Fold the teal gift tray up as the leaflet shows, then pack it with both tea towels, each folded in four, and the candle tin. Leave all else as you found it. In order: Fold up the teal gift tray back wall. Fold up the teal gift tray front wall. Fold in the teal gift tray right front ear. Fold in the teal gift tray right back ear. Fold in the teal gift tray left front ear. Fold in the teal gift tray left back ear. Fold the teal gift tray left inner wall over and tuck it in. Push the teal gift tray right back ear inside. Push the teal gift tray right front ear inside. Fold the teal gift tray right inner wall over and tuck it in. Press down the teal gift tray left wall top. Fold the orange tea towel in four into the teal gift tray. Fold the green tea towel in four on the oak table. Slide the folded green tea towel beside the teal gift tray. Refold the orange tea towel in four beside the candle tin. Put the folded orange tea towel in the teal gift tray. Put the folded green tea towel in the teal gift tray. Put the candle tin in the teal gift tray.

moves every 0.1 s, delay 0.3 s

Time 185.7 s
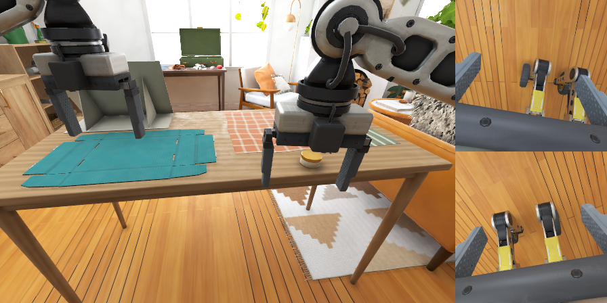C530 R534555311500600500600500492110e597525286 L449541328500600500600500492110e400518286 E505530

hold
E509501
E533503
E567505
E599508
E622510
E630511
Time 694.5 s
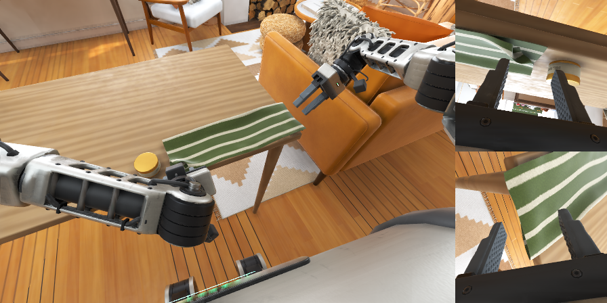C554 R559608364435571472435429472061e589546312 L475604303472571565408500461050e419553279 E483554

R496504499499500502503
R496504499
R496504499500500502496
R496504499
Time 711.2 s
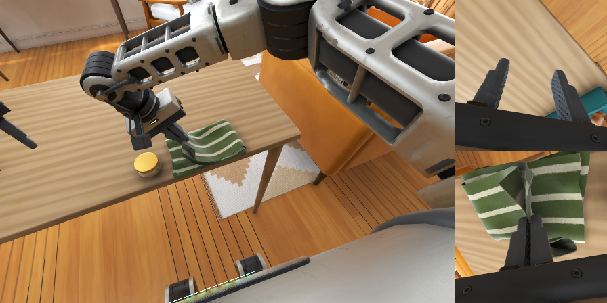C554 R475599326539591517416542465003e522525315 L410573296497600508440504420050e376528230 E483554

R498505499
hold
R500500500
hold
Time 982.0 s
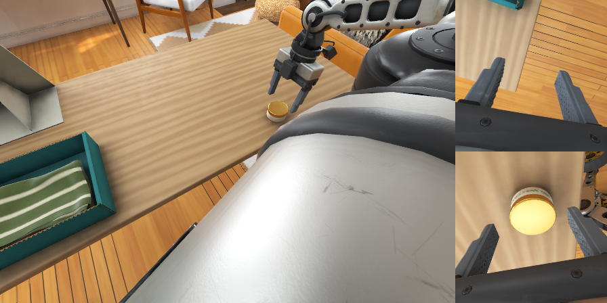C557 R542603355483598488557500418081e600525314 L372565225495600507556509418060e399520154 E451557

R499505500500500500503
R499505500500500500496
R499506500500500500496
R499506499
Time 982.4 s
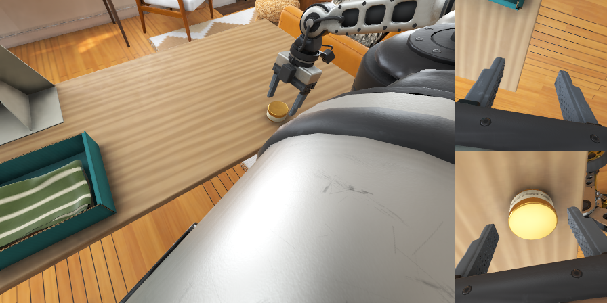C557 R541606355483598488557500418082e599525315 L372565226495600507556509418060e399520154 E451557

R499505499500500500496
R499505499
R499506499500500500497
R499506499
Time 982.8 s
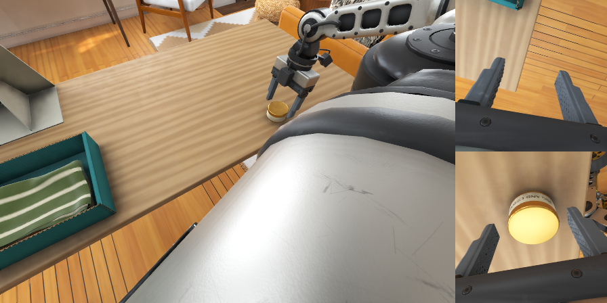C557 R541608355483598488557500418080e598525316 L372565226495600507556509418060e399520154 E451557

R499505500
R499505500500500500497
R499506499500500500507
R499506499
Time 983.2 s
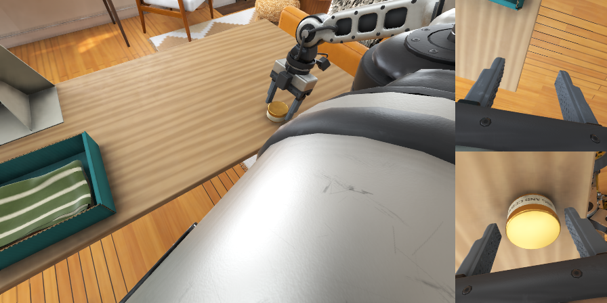C557 R540610354483598488557500418075e598525317 L372565226495600507556509418060e399520154 E451557

R499505500
R499504500
hold
hold
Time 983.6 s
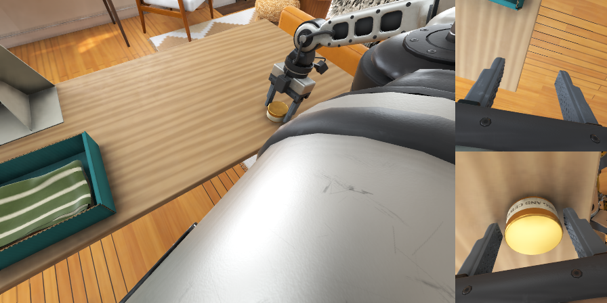C557 R540613354483598488557500418072e597525318 L372565226495600507556509418060e399520154 E451557

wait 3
R501499499
hold
R500500500
hold
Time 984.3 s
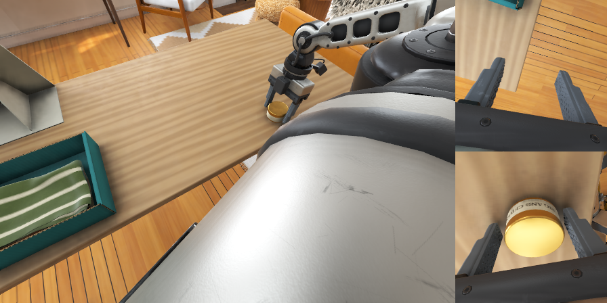C557 R540614354483598488557500418072e596525319 L372565225495600507556509418060e399520154 E451557

hold
R500500500500500500497
R500500500500500500496
hold
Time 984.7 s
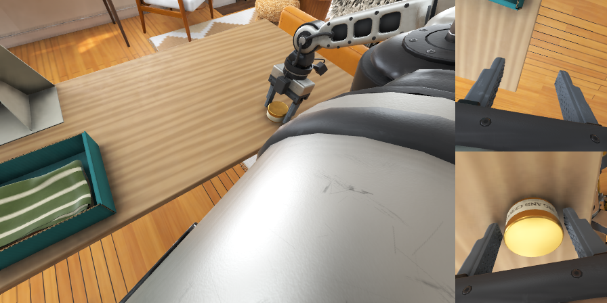C557 R540613354483598488557500418072e597525319 L372565226495600507556509418060e399520154 E451557

hold
R500500500500500500497
R500500500500500500496
R500500500500500500497
hold
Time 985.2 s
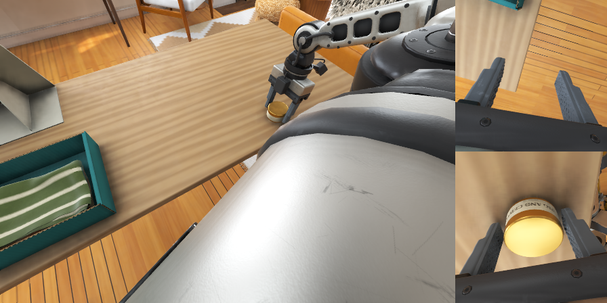C557 R540613354483598488557500418068e597525319 L372565226495600507556509418060e399520154 E451557

R500500500500500500497
hold
R500500500500500500497
hold
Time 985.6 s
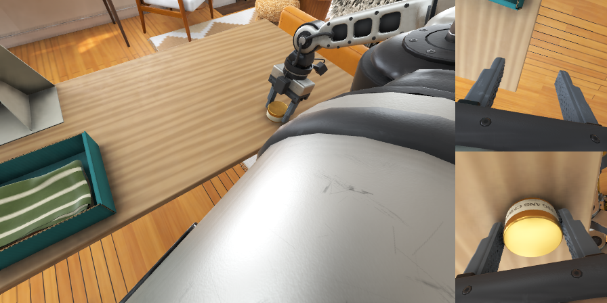C557 R540613354483598488557500418062e597525319 L372565226495600507556509418060e399520154 E451557

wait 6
R500498500
R500496500
R500493500
R500491500
R500489500
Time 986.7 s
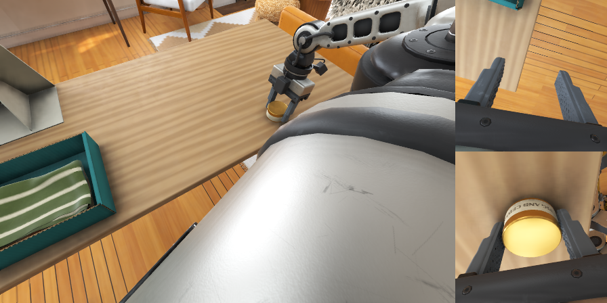C557 R540613354483598488557500418059e597525318 L372565225495600507556509418060e399520154 E451557

R500489500e504502495
R500490500
R500492500
hold
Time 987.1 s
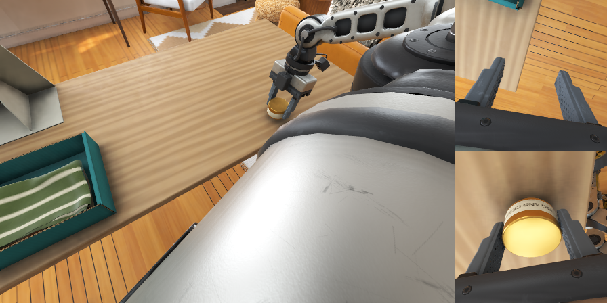C557 R540610354483598488557500418059e598525317 L372565225495600507556509418060e399520154 E451557

hold
hold
E507500
E529499
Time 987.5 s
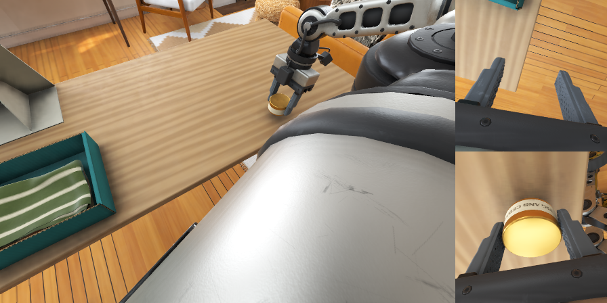C557 R540606354483598488557500418059e599525316 L372565226495600507556509418060e399520154 E451557

E561497
E594495
E621494
E635493
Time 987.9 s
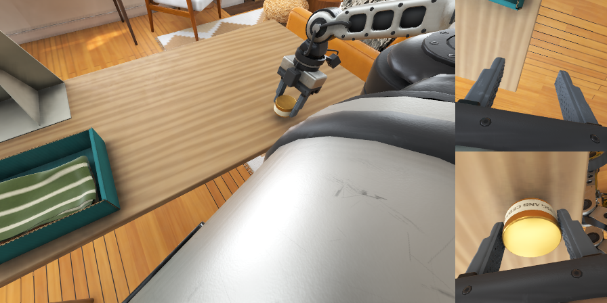C557 R548606351482598489551500414059e604525309 L372565234495600507551509414060e394520161 E455557

E636493
E623494
E597495
E562497
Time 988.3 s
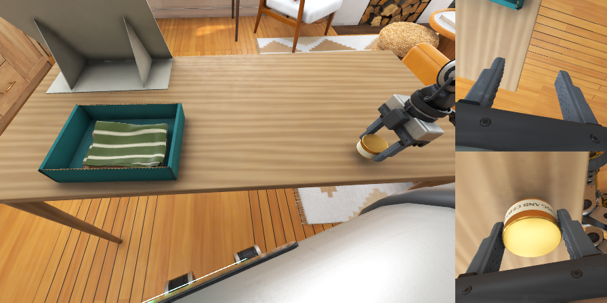C555 R601607314479598499503500400059e630526250 L391566297500600509502509400060e375521222 E484556

hold
hold
hold
hold
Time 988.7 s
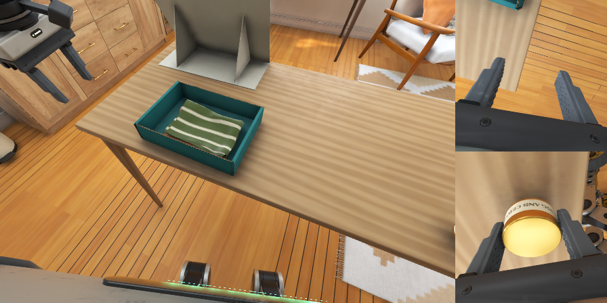C554 R627607268480598507464500407059e628526198 L426566335503600508463509407060e382521273 E507554

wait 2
R495495503
R490489507
R484483512
R480479515
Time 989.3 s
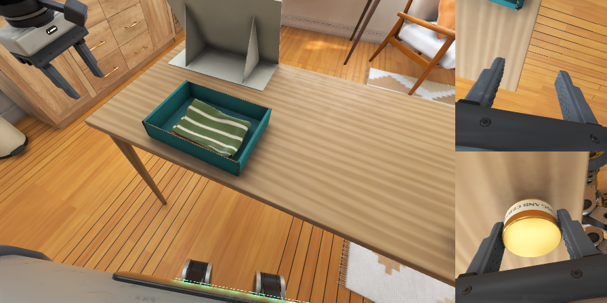C554 R627607265481598508461500408059e627526195 L429566337503600508461509408060e383521276 E509554

R478478516
R477480516
R475485517
R473489518
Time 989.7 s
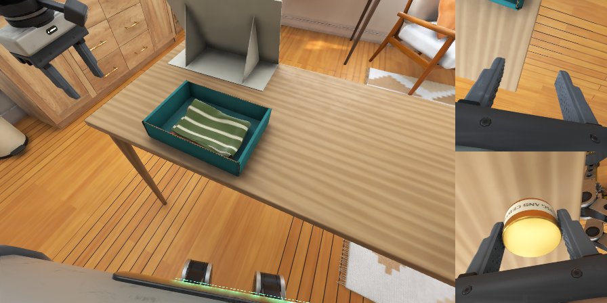C554 R621601269481598508461500408059e627526196 L429566337503600508461509408060e383521276 E509554

R472493519
R471496519
R470498519
R470498518
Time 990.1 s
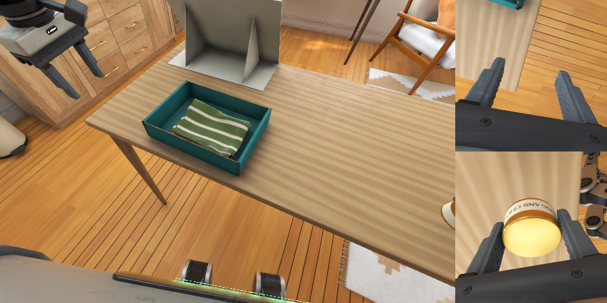C554 R610594277481598508461500408059e629527202 L429566337503600508461509408060e383521276 E509554

R470498518
R470498518
R470498519
R470498519
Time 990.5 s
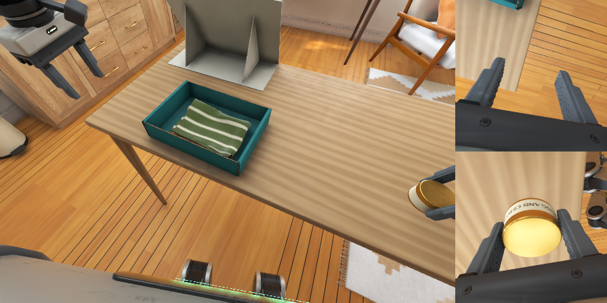C554 R597592285481598508461500408059e632529213 L429566337503600508461509408060e383521276 E509554

R469498519e498502536
R470498518
R471497519
R470497518
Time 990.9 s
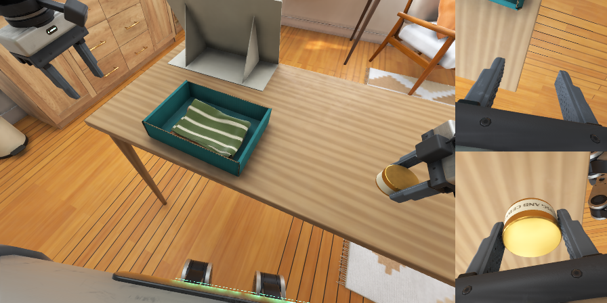C554 R584592293481598508461500408059e632531228 L429566337503600508461509408060e383521276 E509554

R470497518
R470498518
R470498519
R470498519
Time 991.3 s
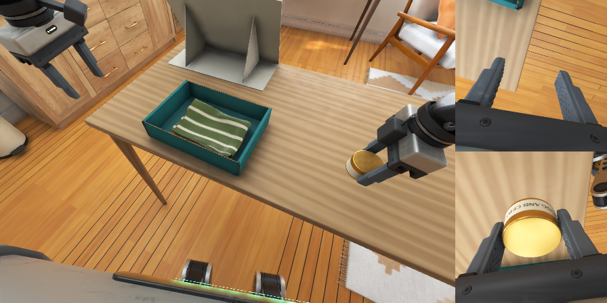C554 R571591301481598508461499408059e630532243 L429566337503600508461509408060e383521276 E509554

R469498518
R468499517e481499531
R468499517e478498531
R469499517
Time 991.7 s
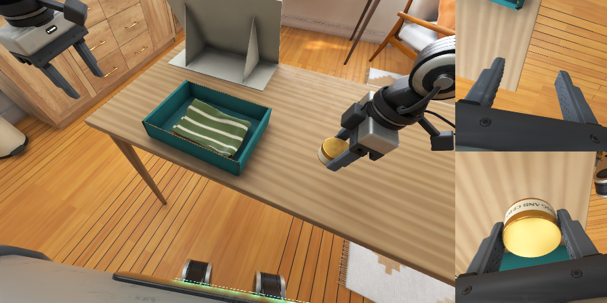C554 R558590309481598507461499408059e623533258 L429566337503600508461509408060e383521276 E509554

R469500517
R469500517
R469500517
R469501517
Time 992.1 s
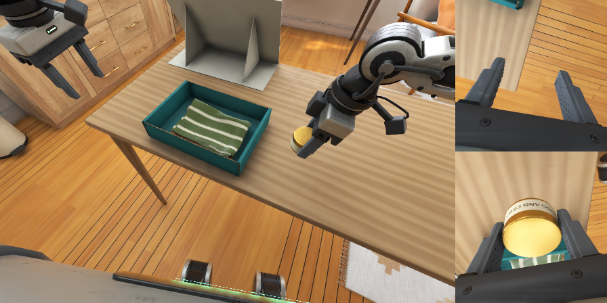C554 R544590317481598507461499408059e614533272 L429566337503600508461509408060e383521276 E509554

R469500517
R470499517
R470499516
R469499516
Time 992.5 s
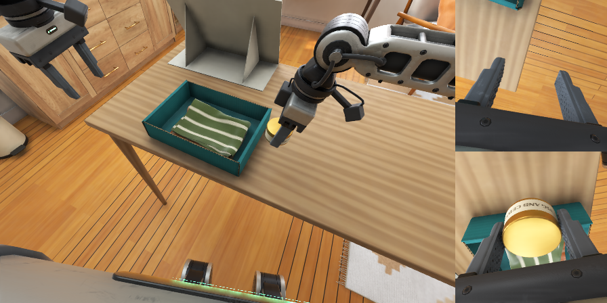C554 R530590324481598507461499408059e603534283 L429566337503600508461509408060e383521276 E509554

R469499516
R469500517
R469500517
R469501516
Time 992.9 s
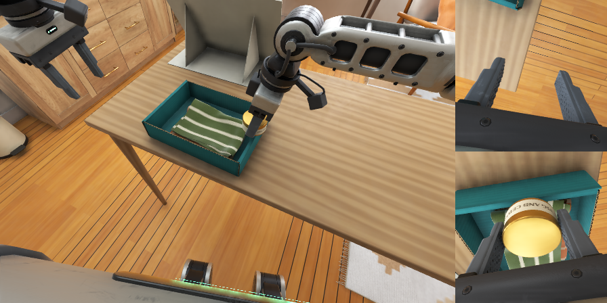C554 R517590331481598507461499408059e590534290 L429566337503600508461509408060e383521276 E509554

R469503516
R470506515
R470509514
R472512513
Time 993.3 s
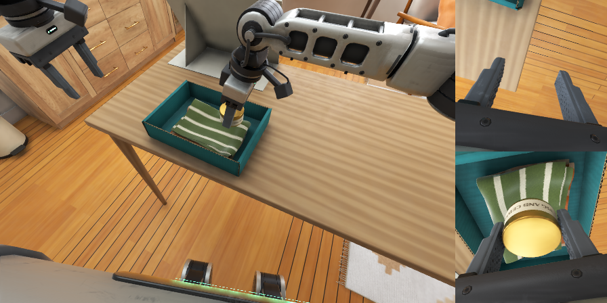C554 R503590339481598507461499408059e575535295 L429566337503600508461509408060e383521276 E509554

R478517510
R486522507
R493522503
R497517501
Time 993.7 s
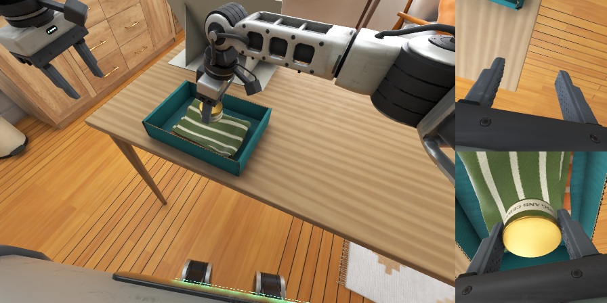C554 R491594345481598507461499408059e558537297 L429566337503600508461509408060e383521276 E509554

R500509500
R500503501
hold
hold
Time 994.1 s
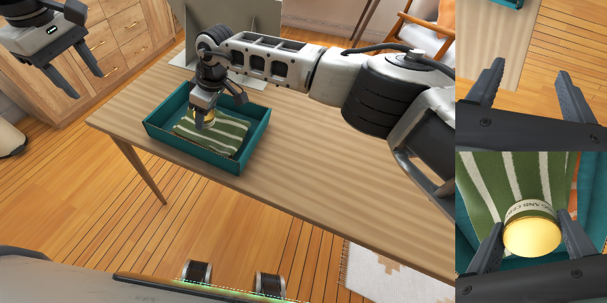C554 R486603347481598507461499408059e552541296 L429566337503600508461509408060e383521276 E509554

hold
R500502500
R500504500
R500506499
R500506500
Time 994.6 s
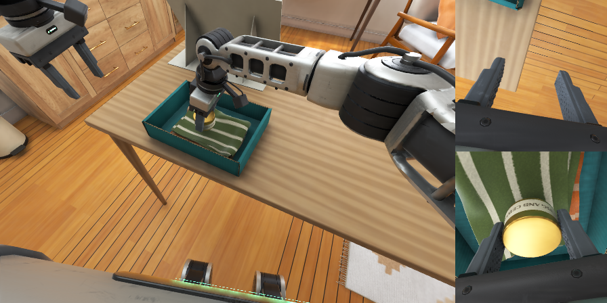C554 R486604347481598508461500408059e552542296 L429566337503600508461509408060e383521276 E509554

R500505500
R500505500
R500505500
R500505500
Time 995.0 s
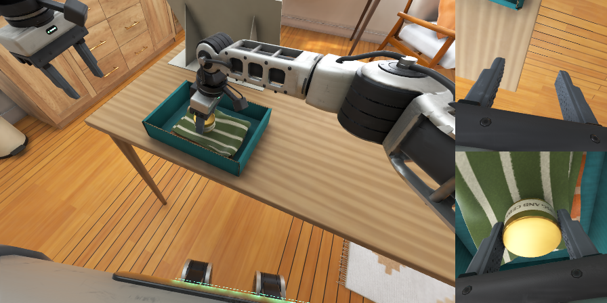C554 R486606347481598508461500408059e551543296 L429566337503600508461509408060e383521276 E509554

R500504500
R501503500
R501503500
R500503500
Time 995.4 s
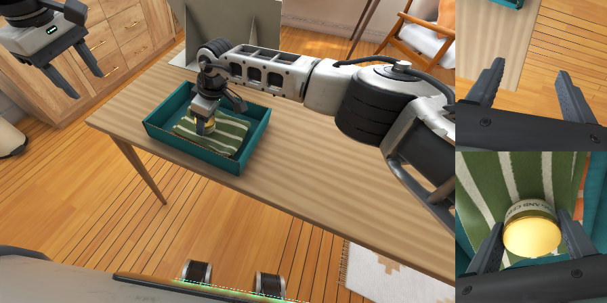C554 R486608347481598508461500408059e551544296 L429566337503600508461509408060e383521276 E509554

R500502500
R500502500
R500502500
R500502500
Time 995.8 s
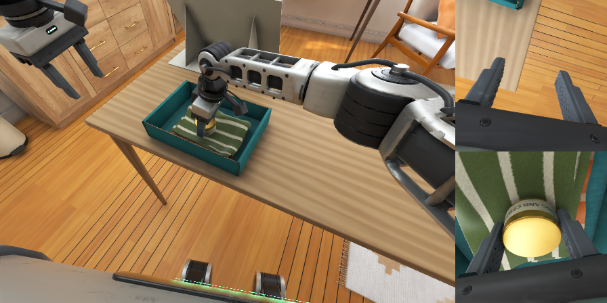C554 R486610347481598508461500408059e551545296 L429566337503600508461509408060e383521276 E509554

hold
R500501500
R500502500
R500502500
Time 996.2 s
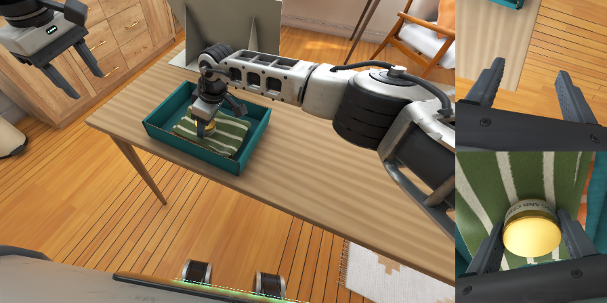C554 R486611347481598508461500408059e551545295 L429566337503600508461509408060e383521276 E509554

hold
R500502500
hold
R500500500
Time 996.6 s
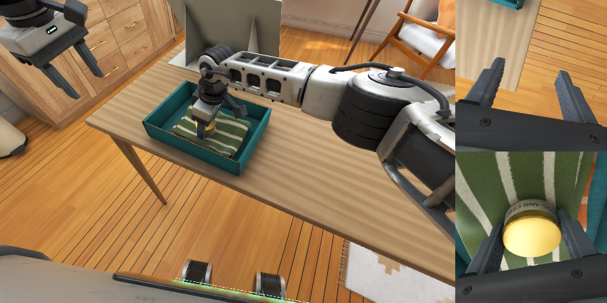C554 R486611347481598508461500408059e550545295 L429566337503600508461509408060e383521276 E509554

hold
hold
hold
hold
hold
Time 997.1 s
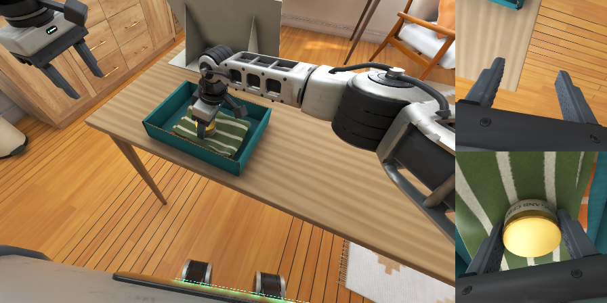C554 R487612347481598508461500408059e550546295 L429566337503600508461509408060e383521276 E509554

R500500500500500500505
R500500500500500500504
R500500500500500500506
hold
R500499500500500500506
R500497500
R501494500
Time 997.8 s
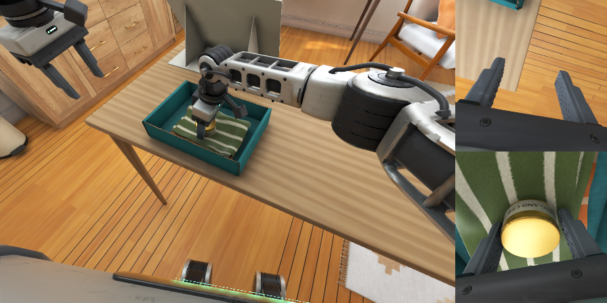C554 R487612347481598508461500408068e550546295 L429566337503600508461509408060e383521276 E509554

R502490499
R502485499500500500506
R503479499
R504474498
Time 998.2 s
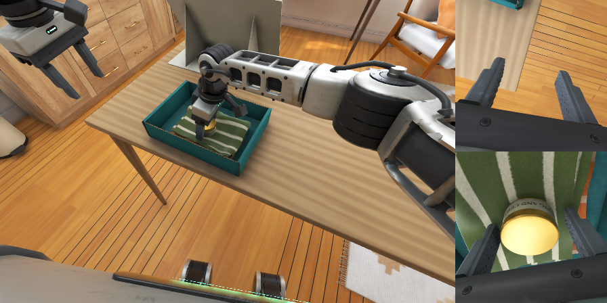C554 R487610347481598508461500408074e551545295 L429566337503600508461509408060e383521276 E509554

R506474497500500499500
R506477496500500499508
R508476493499500498500
R511469490499501498503
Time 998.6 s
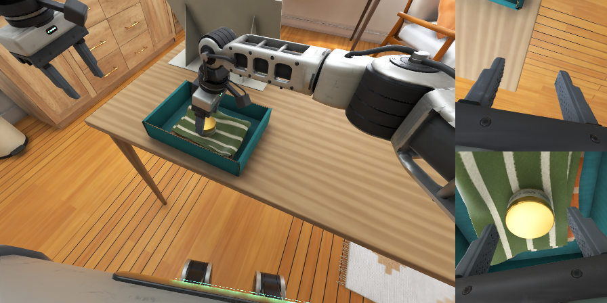C554 R488602346481598508461500408080e555540297 L429566337503600508461509408060e383521276 E509554

R516468487499500498500
R523475484499500497500
R529482481
R532487478498500498505
